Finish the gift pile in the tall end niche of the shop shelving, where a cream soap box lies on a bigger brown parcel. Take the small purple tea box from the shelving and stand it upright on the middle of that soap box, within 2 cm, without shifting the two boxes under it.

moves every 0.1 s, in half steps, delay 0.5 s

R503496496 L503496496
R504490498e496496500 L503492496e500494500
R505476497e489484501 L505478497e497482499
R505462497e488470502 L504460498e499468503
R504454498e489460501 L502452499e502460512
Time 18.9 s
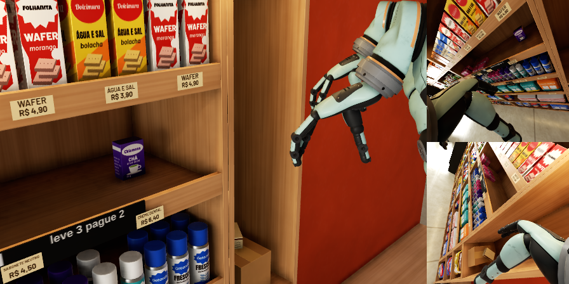C518 R566558477501600501400501506081t513490603i518589604m503590605e599562426 L542557400500600500600500498081t513510603i518411604m503411605e589568354

R501454497e491460500 L502452499e502460512
R501462497e489464497 L502460499e493458492
R503476496e492476498 L501474497e492472489
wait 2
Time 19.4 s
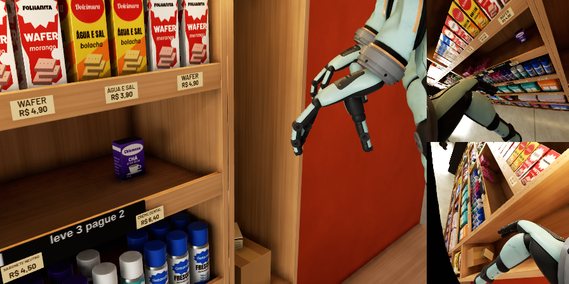C518 R566552477501600501400501506081t513490603i518589604m503590605e598559427 L542551400500600500600500498081t513510603i518411604m503411605e590564355

R501496497
hold
hold
R501496502503500501500
R493498508507500501500
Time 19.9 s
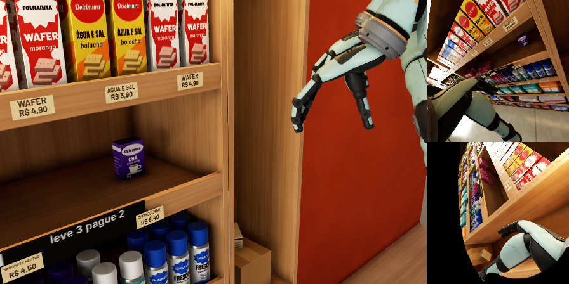C518 R566546477501600501400501506081t513490603i518589604m503590605e596551427 L542544400500600500600500498081t513510603i518411604m503411605e589556355

R487498514509498500500
R481498519513498500500
R475500525518498499500
R472504529520498498500
R475506525521496500500
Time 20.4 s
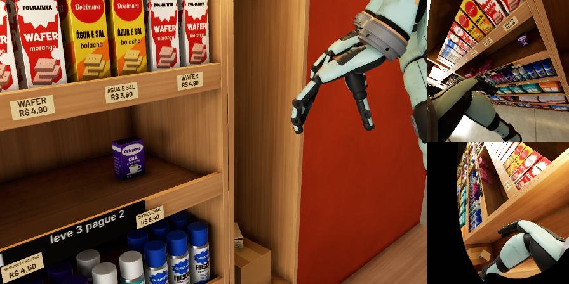C518 R565546478501600502400501506081t513490603i518589604m503590605e596551427 L542544400500600500600500498081t513510603i518411604m503411605e589556355

R478508519522496502500e465522498
R483510514523498501500
R486510512525498500500
R484514509525496500500
R480518504526496502500
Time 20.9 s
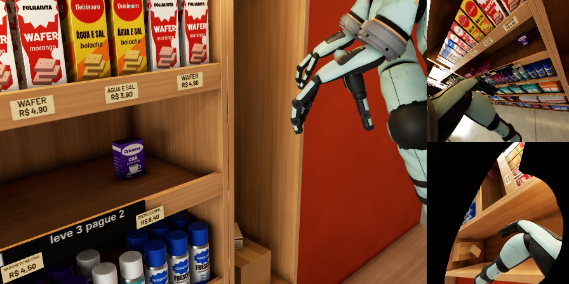C518 R558547485502599517400501504081t513490603i518589604m503590605e587555431 L542544400500600500600500498081t513510603i518411604m503411605e589556355

R479522502526496502500
R478522498525496500500
R483522493525496500500
R486520487522496499500
R488518482521494500500e468546483
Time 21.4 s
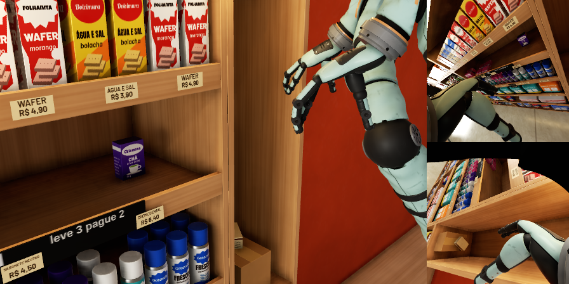C518 R552551491500592539400500501081t513490603i518589604m503590605e577562430 L542544400500600500600500498081t513510603i518411604m503411605e589556355

R489516476521492500500e468548488
R487514471519490501500e474546485
R484514470519486501500e481542481
R482512467517484502500e483540482
R480512463515484503500e482544484
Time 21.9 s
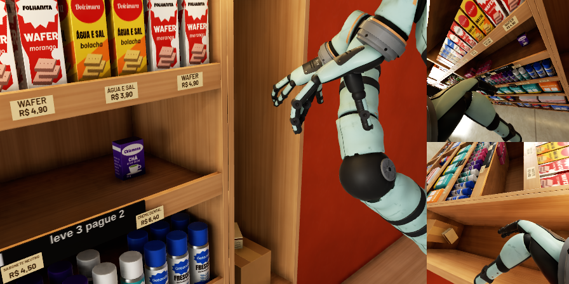C518 R546557490497580559400499496081t513490603i518589604m503590605e566575424 L541544400500600500600500498081t513510603i518411604m503411605e589556355

R480512463515484503500e483544489
R480512463516484505500e485542492
R476510465516484505500e483544498
R475510470514484504500e481544508
R473510471514486504500e483540511
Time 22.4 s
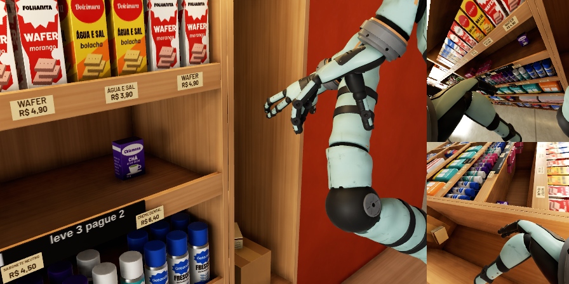C518 R540561483487568572401499484081t513490603i518589604m503590605e559587420 L542544400500600500600500498081t513510603i518411604m503411605e589556355

R473510471514486504500e484544509
R471508468512486505500e485544510
R469508464513486507500e485546515
R471508463513486507500
R471506463510488506500
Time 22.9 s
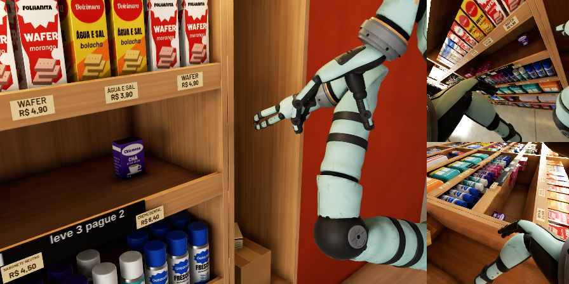C518 R533565474474555579405499469081t513490603i518589604m503590605e554600418 L542544400500600500600500498081t513510603i518411604m503411605e589556355

R470506462510488506500e494536506
R468506463510488506500e496532505
R466504462507490505500e492532518
R462504464507492505500e490532533
R459506470507492505500e488530545
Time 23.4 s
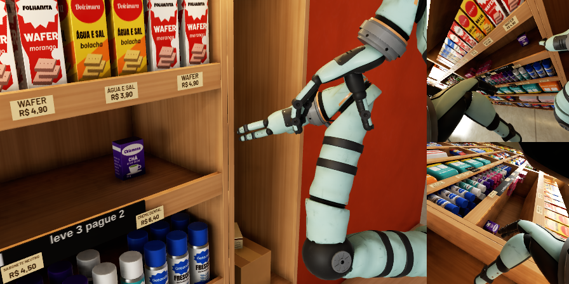C518 R523567465461543581410499457081t513490603i518589604m503590605e550612421 L542544400500600500600500498081t513510603i518411604m503411605e589556355

R454510475505490504500e488528561
R447510478505492504500e490524558
R445508482505492504500e496518534
R453504485e498512526
R463500486502494504500e498506522
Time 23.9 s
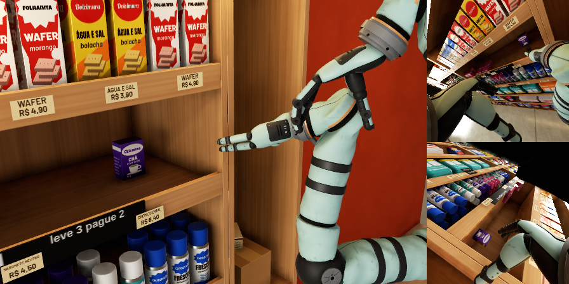C518 R512569455452534581414499449081t513490603i518589604m503590605e548621425 L542544400500600500600500498081t513510603i518411604m503411605e589556355

R474498489e499504519
R482498492502498504500e499502512
R493496495
hold
hold
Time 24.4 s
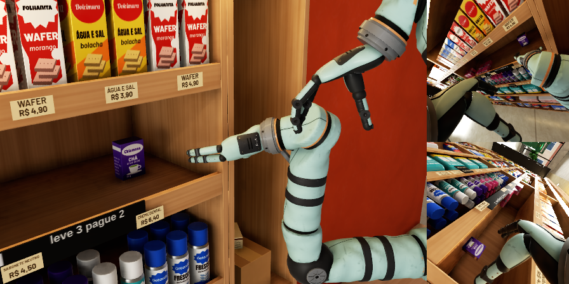C518 R497572450447530579417499444081t513490603i518589604m503590605e546626437 L542544400500600500600500498081t513510603i518411604m503411605e589556355

hold
hold
R504494498
R506492499
hold
R505496497
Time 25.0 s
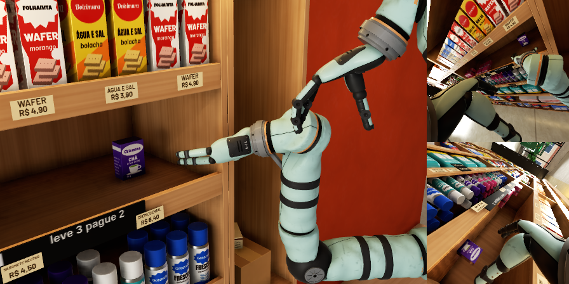C518 R493572448445528578418498443081t513490603i518589604m503590605e546627439 L542544400500600500600500498081t513510603i518411604m503411605e589556354

hold
hold
R496498497502500499500
R490498499e499496510
R483498502502502499500e498494522
R479500507e500494516
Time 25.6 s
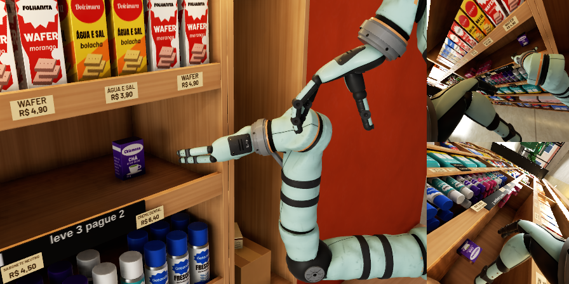C518 R494571448445528578418498443081t513490603i518589604m503590605e546626439 L542544400500600500600500498081t513510603i518411604m503411605e589556354

R473502508502502499500
R466502509504504498500
R465500510504504498500
R465500510504504498500
R465500512504504498500
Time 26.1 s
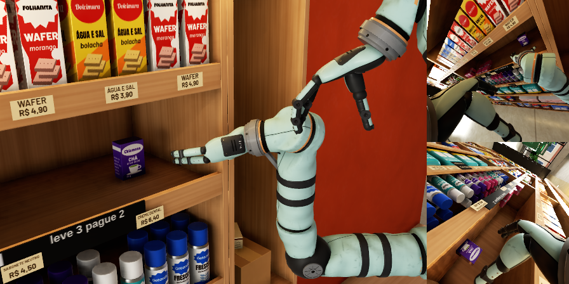C518 R490572449446528579417499444081t513490603i518589604m503590605e546626442 L542544400500600500600500498081t513510603i518411604m503411605e589556356

R467502515504502500500
R468504520504502500500
R466506521504504498500
R469506522504504498500
R470506521504502498500
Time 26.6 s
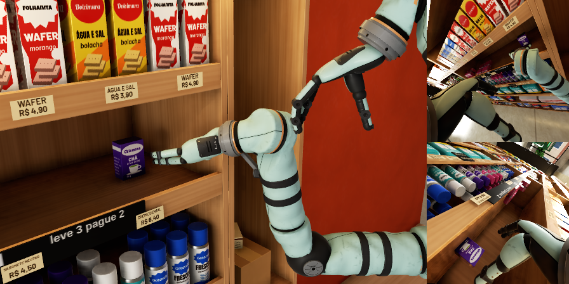C518 R480573453450527582415503447081t513490603i518589604m503590605e546624441 L542544400500600500600500498081t513510603i518411604m503411605e589556355

R471506522502502499500
R474504523503502501500
R475506525
R476508527
R481506524500500500500
